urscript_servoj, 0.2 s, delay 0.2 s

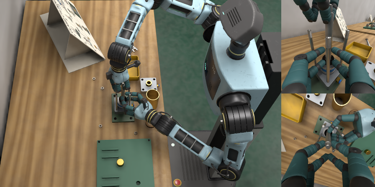R joints 110 17 -106 87 -70 82 131, 475 -21 186, 0 0 -100, -42 91 0, 9, tips 19 -12 130, 19 13 131, -19 5 130, -19 -5 130. L joints -12 17 -29 124 -147 27 -114, 445 -15 97, 70 -70 -17, -71 -71 0, 13, tips 18 15 131, 19 -15 131, -19 -14 131, -19 17 132. Torso joints 745. Base. Camera 497 816 1447, -7 -54 -84, -100 6 5
servoj([1.9254, 0.2910, -1.8420, 1.5194, -1.2243, 1.4304, 2.2946]) # right
rq_move(235) # right
set_thumb([0.019, -0.012, 0.130]) # right
set_index([0.019, 0.013, 0.131]) # right
set_middle([-0.019, 0.005, 0.130]) # right
set_ring([-0.019, -0.005, 0.130]) # right
servoj([-0.2162, 0.2975, -0.4990, 2.1611, -2.5626, 0.4657, -1.9895]) # left
rq_move(224) # left
set_thumb([0.018, 0.015, 0.131]) # left
set_index([0.019, -0.015, 0.131]) # left
set_middle([-0.019, -0.014, 0.131]) # left
set_ring([-0.019, 0.017, 0.132]) # left
set_torso([0.745])
set_base([0.000, 0.000, 0.0000])

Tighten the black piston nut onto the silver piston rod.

servoj([1.8547, 0.2869, -1.7407, 1.5501, -1.2974, 1.4901, 1.2822]) # right
rq_move(255) # right
set_thumb([0.019, 0.013, 0.116]) # right
set_index([0.021, -0.027, 0.101]) # right
set_middle([-0.019, -0.031, 0.100]) # right
set_ring([-0.019, 0.031, 0.100]) # right
servoj([-0.2103, 0.2946, -0.5032, 2.1524, -2.5607, 0.4607, -1.9915]) # left
rq_move(223) # left
set_middle([-0.019, -0.012, 0.131]) # left
set_ring([-0.019, 0.013, 0.131]) # left
set_base([0.000, 0.000, -0.0002])
